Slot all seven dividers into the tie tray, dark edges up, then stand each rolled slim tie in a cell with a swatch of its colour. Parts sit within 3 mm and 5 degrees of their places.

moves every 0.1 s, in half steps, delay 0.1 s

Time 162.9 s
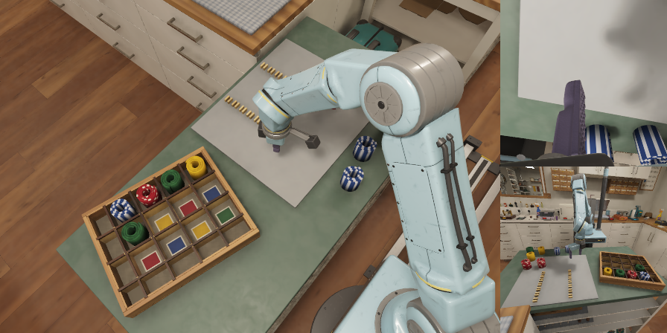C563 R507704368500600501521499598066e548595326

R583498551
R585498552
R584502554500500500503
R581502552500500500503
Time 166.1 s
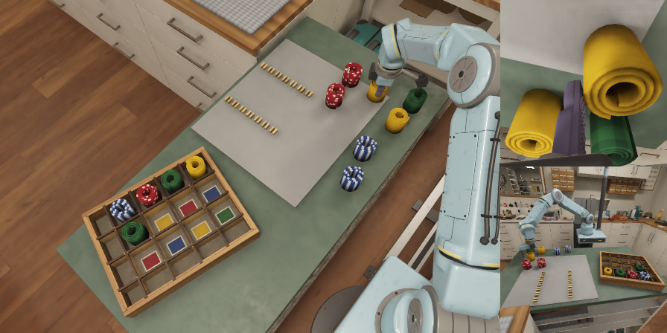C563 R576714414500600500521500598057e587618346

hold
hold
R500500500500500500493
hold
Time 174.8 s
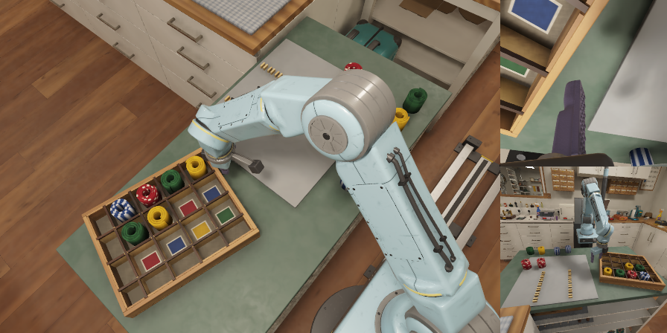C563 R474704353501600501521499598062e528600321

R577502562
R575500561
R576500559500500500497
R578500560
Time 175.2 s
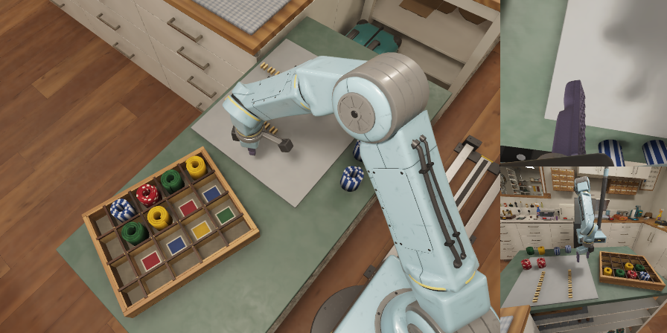C563 R491704367500600501521499598066e538599327

R580500561
R578500560
R578500560
R578500560
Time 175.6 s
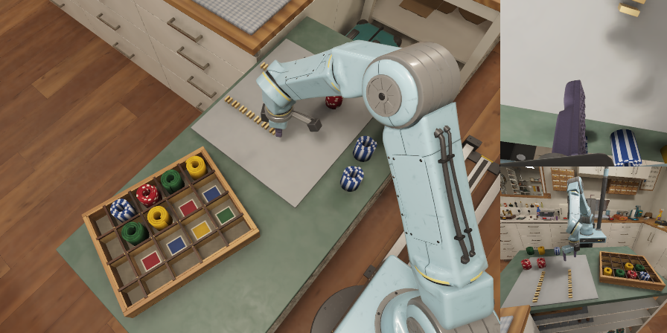C563 R508704380500600501521499598064e549601332

R578500560
R578500560500500500505
R576500559
R576500559
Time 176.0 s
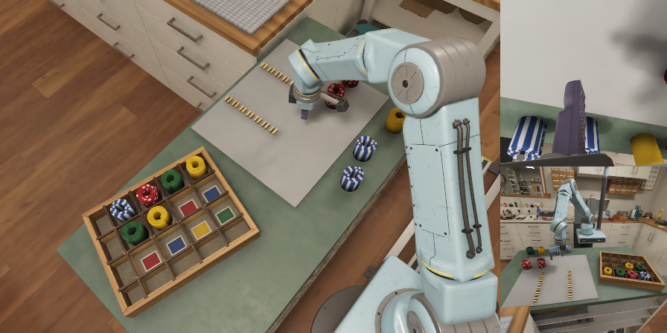C563 R526704393500600501521499598069e559604337

R576500559500500500497
R574500558
R562504550
R548506538e530522518
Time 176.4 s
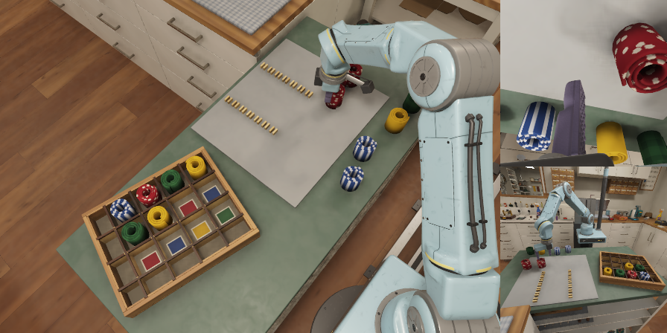C563 R541704406500600500521500598066e568609342

R526516521
R510524508
R499518502
R500504500
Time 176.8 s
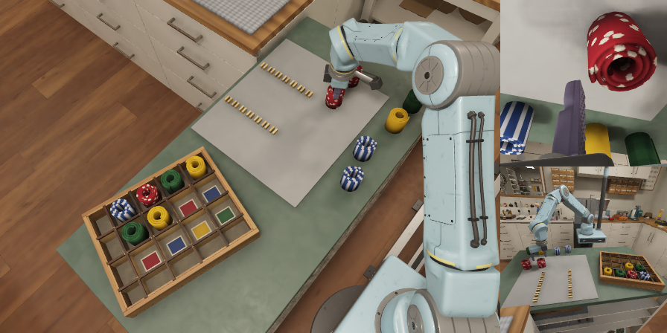C563 R545708409500600500521500598066e570612344

hold
hold
R500510500
R501518503
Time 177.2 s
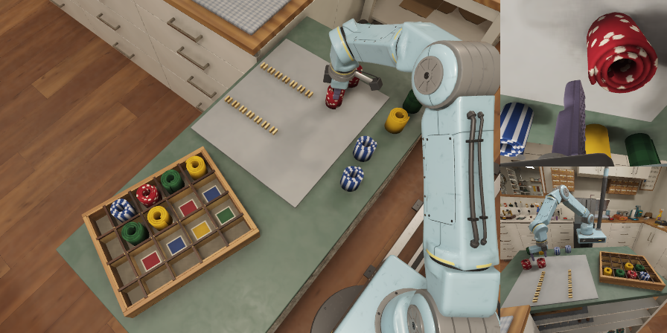C563 R545708408500600501521499598066e570613345

R501522503
R500522504
R500518504
R500510504
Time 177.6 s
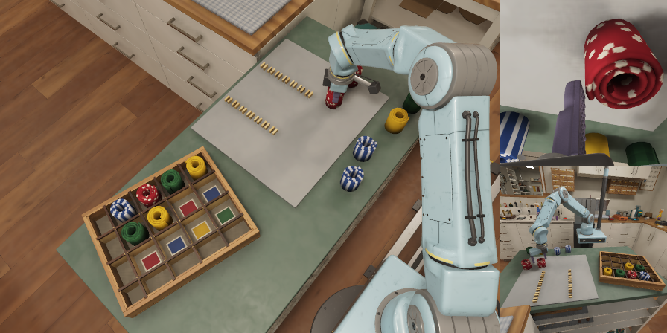C563 R545713409500600501521499598066e570616346

R501504503
hold
hold
R500500500500500500482
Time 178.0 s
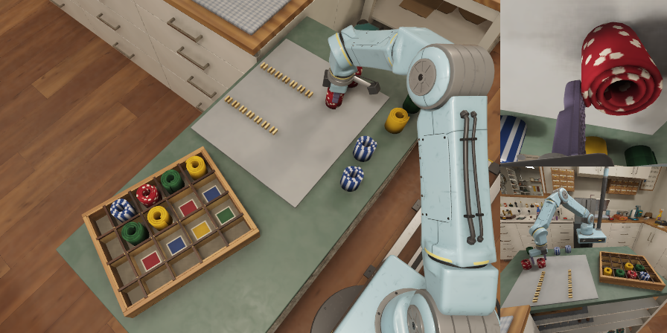C563 R545714410500600501521499598066e570616347

hold
hold
hold
hold
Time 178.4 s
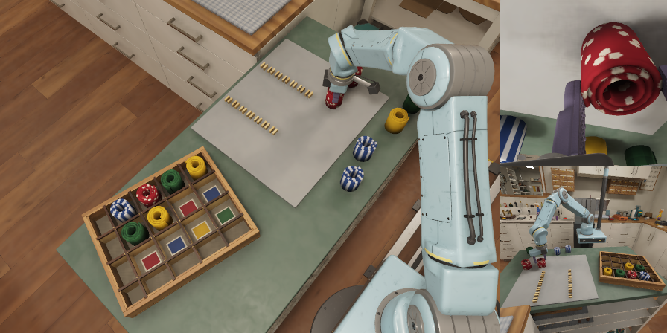C563 R545714410500600501521499598052e570616347

hold
R500500500500500500494
hold
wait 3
R500484500
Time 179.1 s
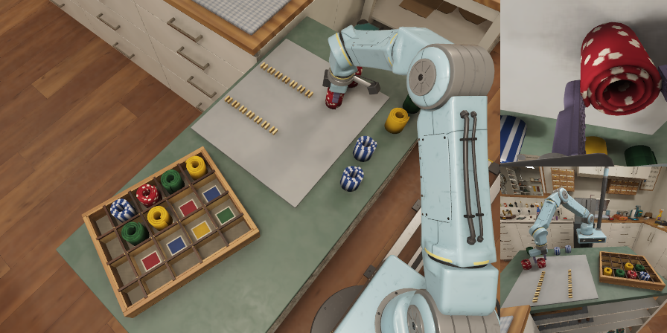C563 R545714410500600501521499598052e570616347

R500464500
R498444499
R496432499
R488430491
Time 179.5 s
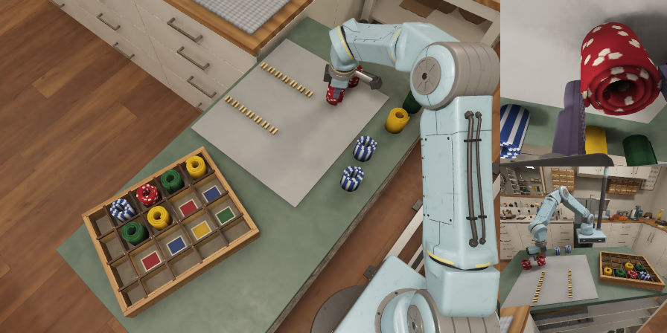C563 R545705410500600501521499598052e570610343

R475438482
R454464463
R437488448
R429498440
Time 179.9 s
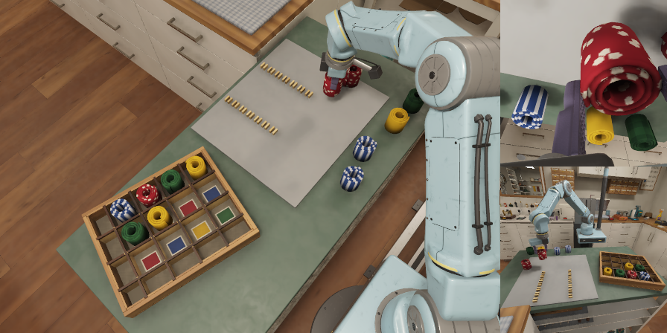C563 R538694404500600501521499598052e565603337

R429500440
R426500442
R424500441e465484480
R424500441
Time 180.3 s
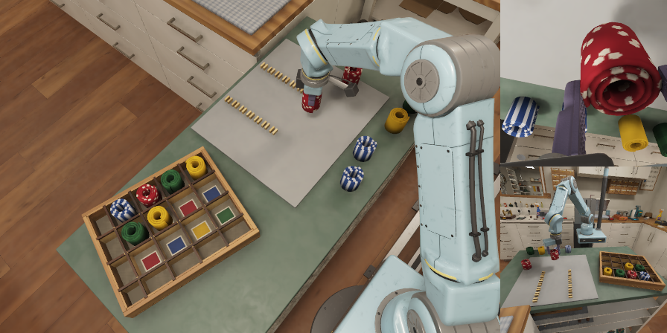C563 R521694391500600501521499598052e557598332

R426500442
R426500442
R427498440
R427498440
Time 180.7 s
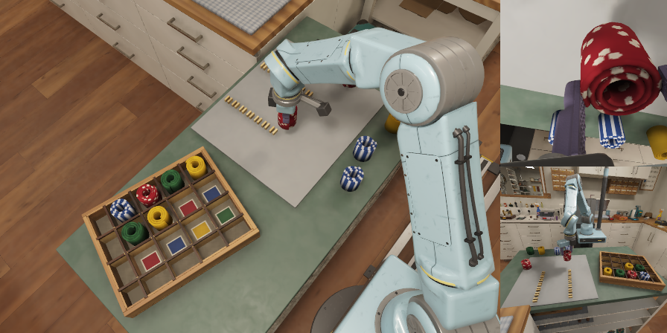C563 R505694377500600501521499598052e548595327

R424500441
R424500441
R427498440
R426500442
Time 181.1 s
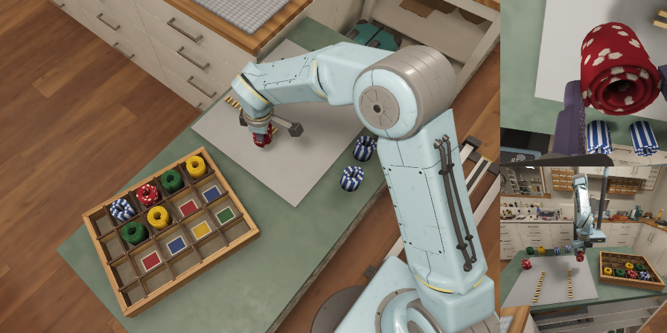C563 R488694364500600501521499598052e538594321

R426502442
R424502441
R426500442e458510482
R426500442
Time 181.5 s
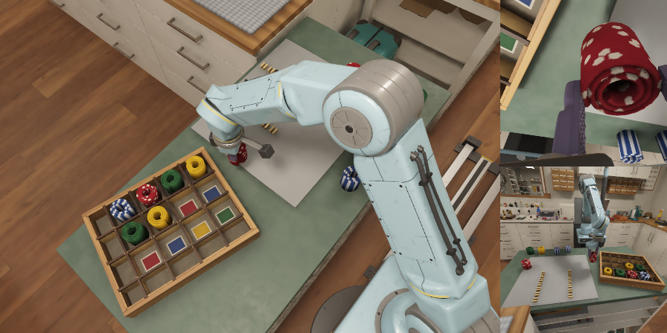C563 R472694351500600501521499598052e528596317

R426502442
R425500439
R427498440
R428500442
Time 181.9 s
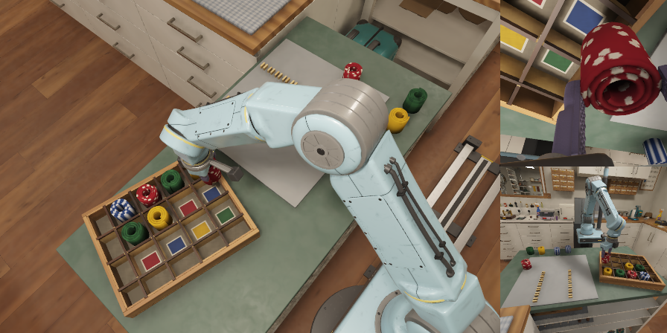C563 R455694338500600501521499598052e517599311

R432506444
R446530456
R465550474
R485562490
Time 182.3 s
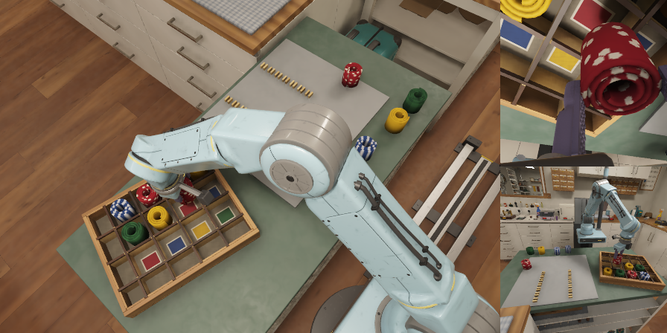C563 R442698327501600501521499598052e507605307

R497560497
R501550498
R500536500
R500518500
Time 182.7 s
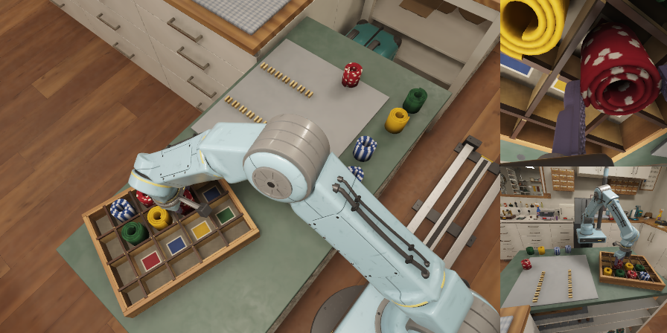C563 R441710326500600500521500598052e504611309

hold
hold
hold
R502502501
R500504500
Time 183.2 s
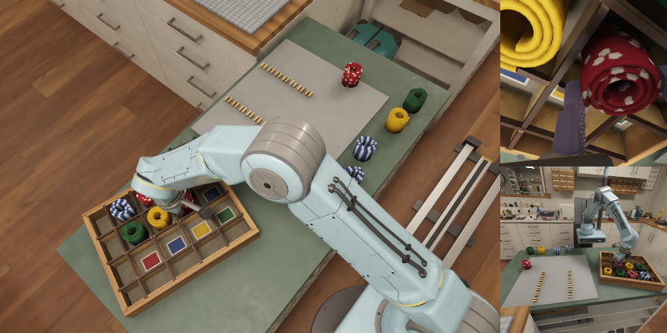C563 R441712326500600501521499598052e503611309

R500504500
R500504500
hold
hold
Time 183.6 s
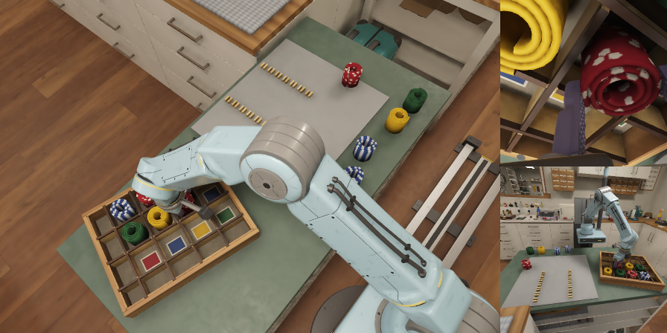C563 R441713326500600501521499598052e503612309

hold
R500500500500500500515
R500500500500500500509
hold
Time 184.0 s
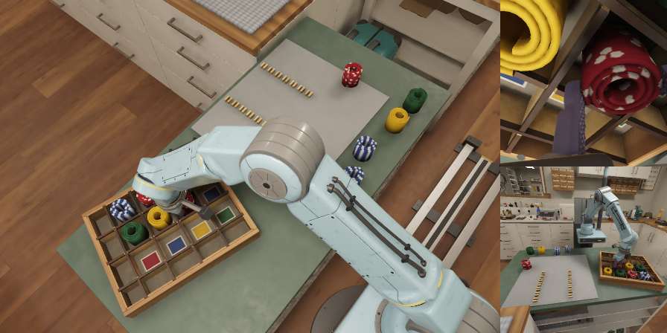C563 R441713326500600501521499598061e503612309

hold
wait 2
R499496497
R498490495
R500478496
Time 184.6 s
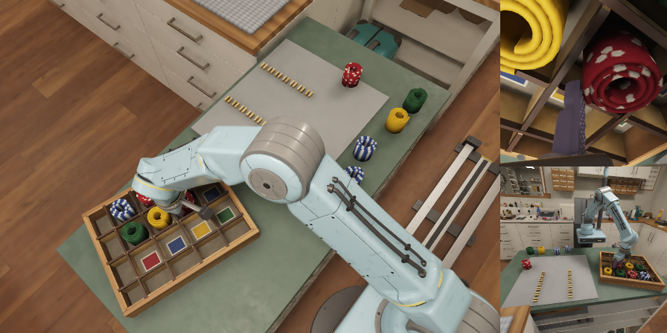C563 R441712326500600501521499598061e503611309

R503468499
R516466502
R535468505
R560478510
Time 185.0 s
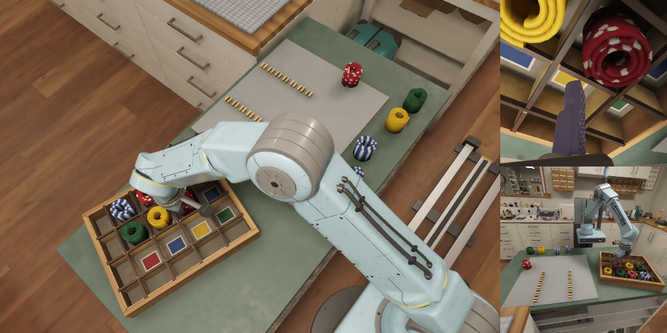C563 R445705326500600501521499598061e508605308

R580492514500500500504e554460514
R589498515
R590498515
R591498514
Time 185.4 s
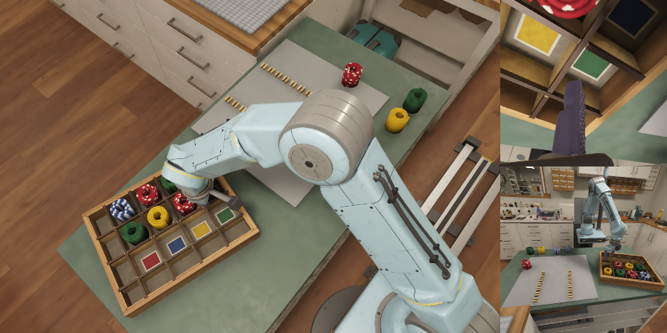C563 R463704329500600501521499598065e520596310

R589500515
R591502514
R593502514
R591500514500500500503
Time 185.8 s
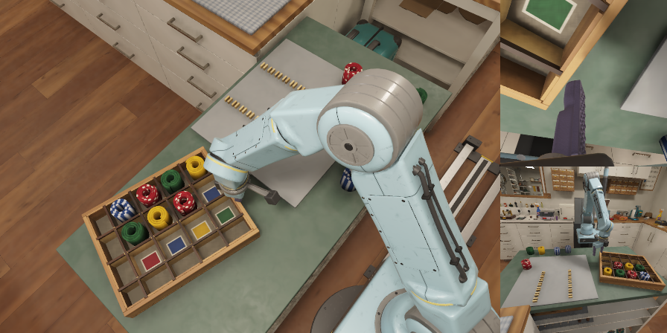C563 R484704332500600501521499598065e532590311

R591500514
R591498514499500497497
R589498513
R587500512500500500500
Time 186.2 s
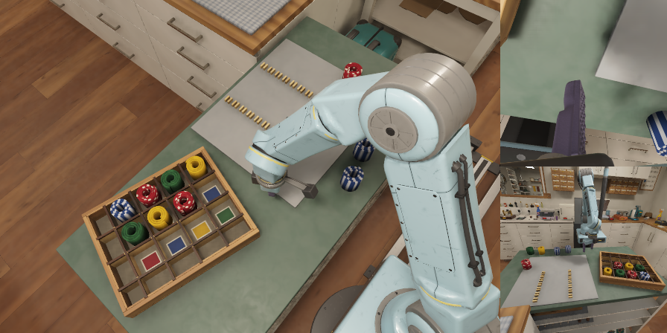C563 R504704335501600500521500598064e543585311

R590500515
R592500516
R591500514
R589500513
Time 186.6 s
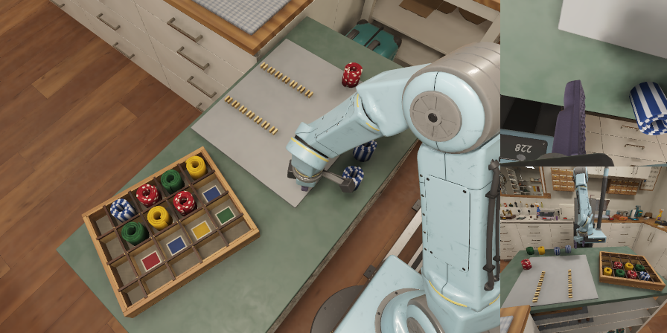C563 R524704338500600500521500598064e555582312

R589500515500500500505
R589500513
R586502511
R565510510501500498497
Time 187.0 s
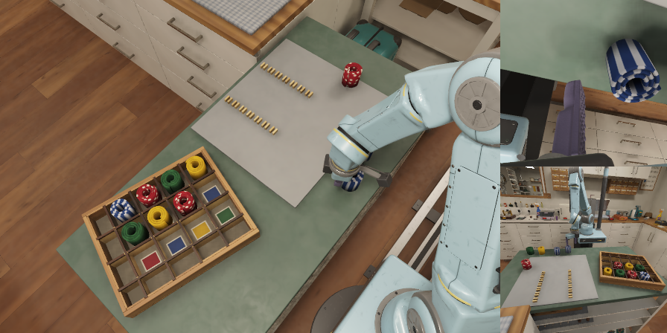C563 R544704341500600500521500598069e567580311

R542520508
R520526503
R506526500
R500518500
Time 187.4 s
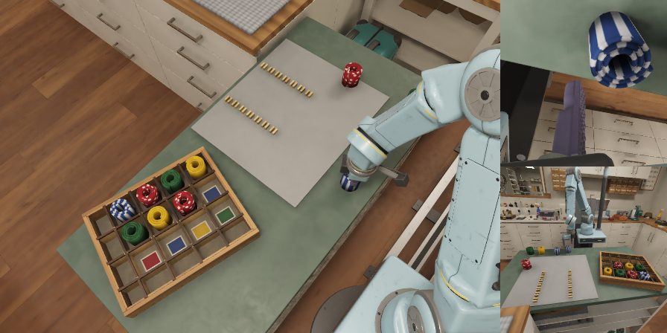C563 R549709342501600501521499598066e567583316

hold
hold
hold
R500510500
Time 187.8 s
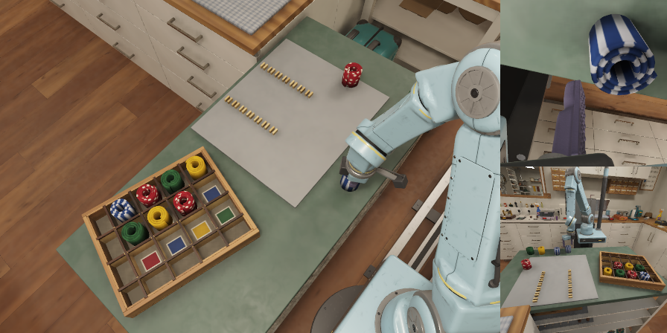C563 R549710342501600501521499598066e567583316

R500520500
R499524504
R500522504
R502516505
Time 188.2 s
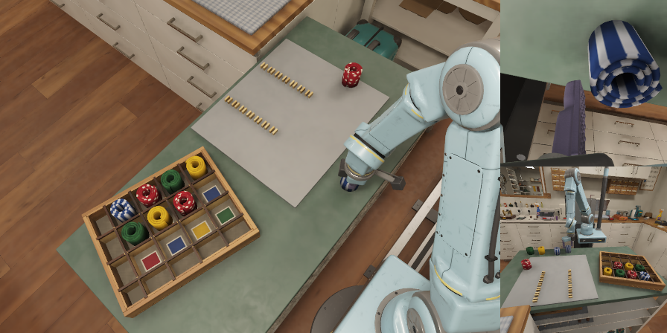C563 R549714343501600501521499598066e564586320

R502510505
R500504504
R499502502
hold
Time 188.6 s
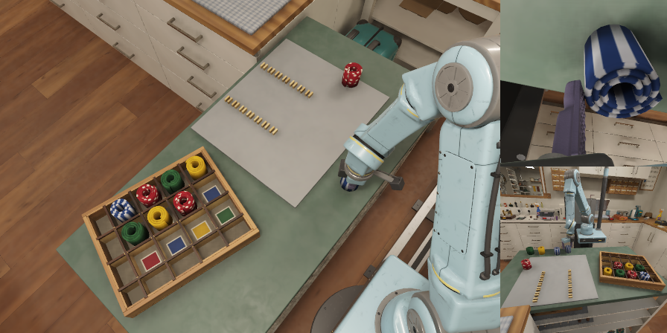C563 R550716344501600501521499598066e564587321

R498500499500500500482
hold
R500500500
hold
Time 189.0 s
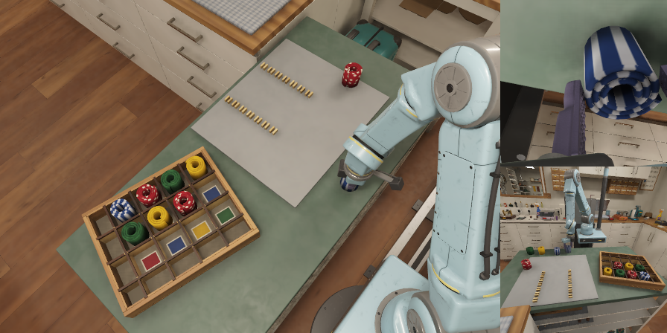C563 R549716343501600501521499598053e564587321

hold
R500500500500500500493
R500500500500500500504
hold
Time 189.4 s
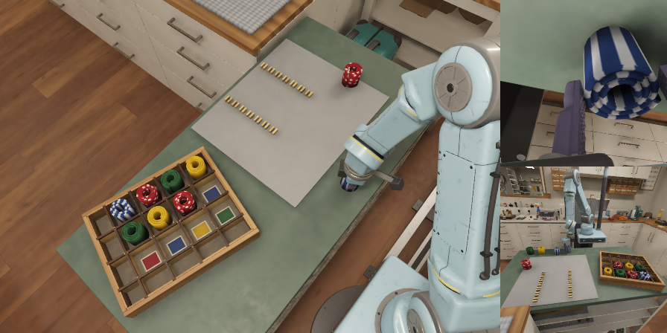C563 R549716343501600501521499598052e564587321

hold
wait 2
R500482500
R500462500
R501442498
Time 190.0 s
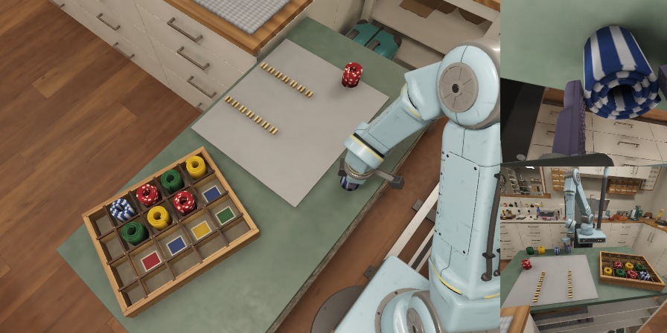C563 R549712343501600501521499598052e566585318

R498430499
R489424500
R477430500
R446456496
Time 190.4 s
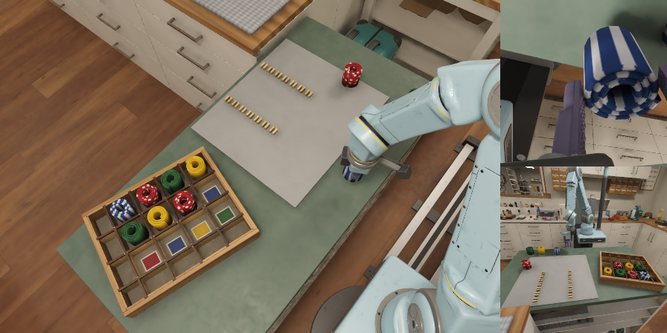C563 R547696343501600501521499598052e571577305

R419484494
R406498494e460510515
R403500491
R403500491
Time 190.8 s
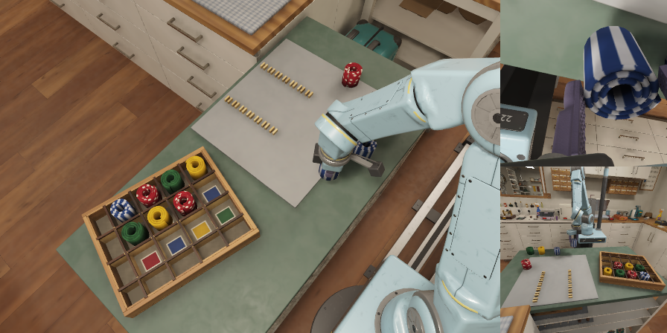C563 R527694342501600501521499598052e562578307

R400502492
R404502493
R402500492
R402500492
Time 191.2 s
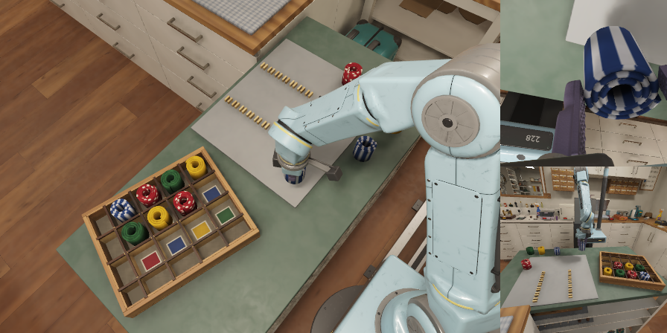C563 R505694340501600501521499598052e550582310

R402500492
R400500492
R402500492
R402500492
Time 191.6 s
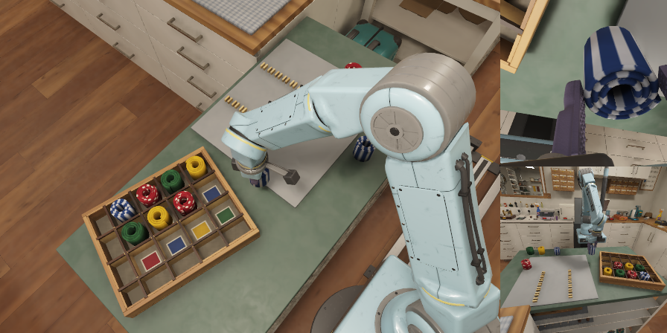C563 R484694338501600501521499598052e537588312

R402498492
R402498492
R409504493
R429528494
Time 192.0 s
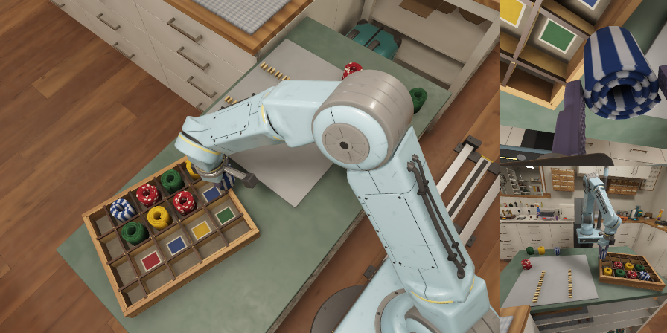C563 R462694337501600500521499598052e524596313

R455550495
R477562498
R494562500
R502552501
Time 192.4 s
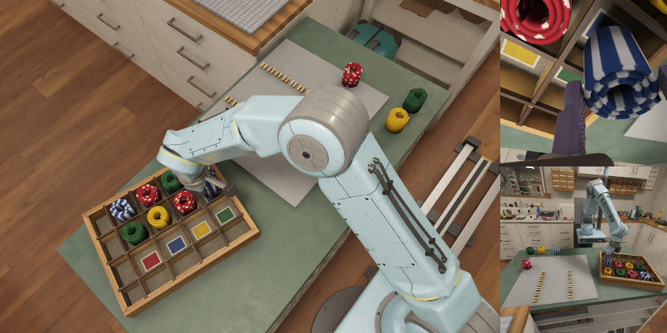C563 R456707336501600501521499598052e516604315

R502536501
R500518500
R500506500
hold
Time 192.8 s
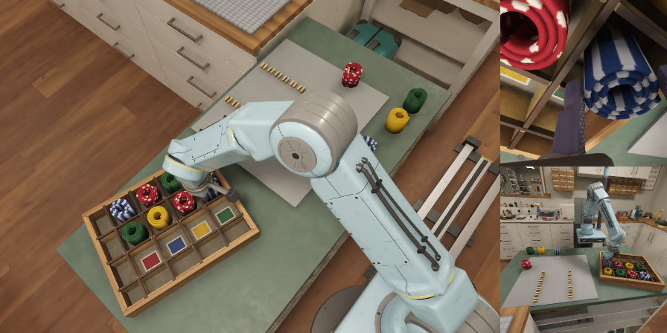C563 R456712336501600501521499598052e514607316

hold
R499502502
R499506502e503506510
R500508500
R500506500
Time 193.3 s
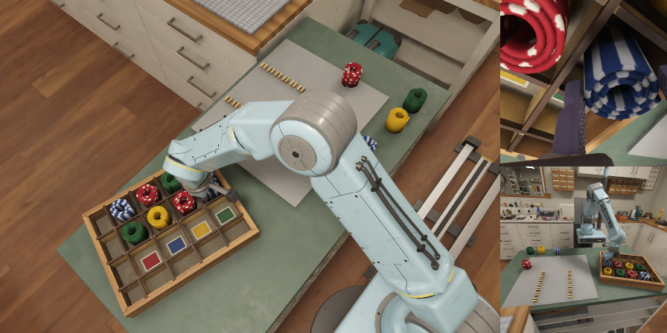C563 R456713336501600501521499598052e514608318

hold
hold
hold
R500500500500500500515
R500500500500500500509
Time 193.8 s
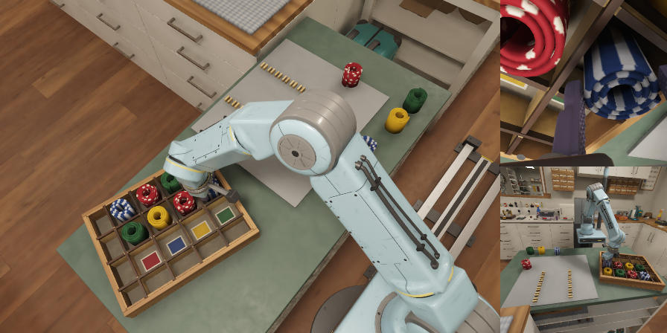C563 R456713336501600501521499598054e514608318

hold
hold
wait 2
R501496498
R500490496
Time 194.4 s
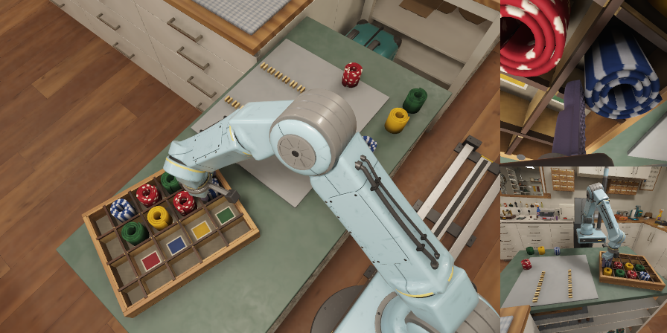C563 R456713336501600501521499598061e514608318

R500478496
R501468498
R513462511
R527464525
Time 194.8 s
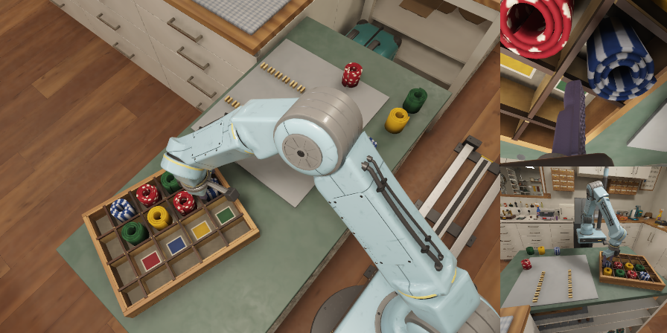C563 R457706336501600501521499598061e517604316

R548478542
R564494557
R572500564
R573500562
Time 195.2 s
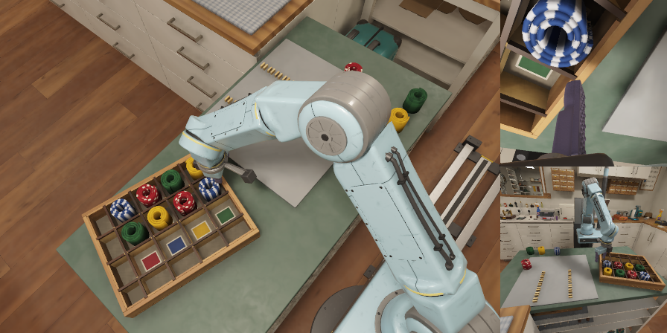C563 R470704348501600501521499598061e526601321

R573498562
R572500564500502500504
R573500562
R571500561500500500500
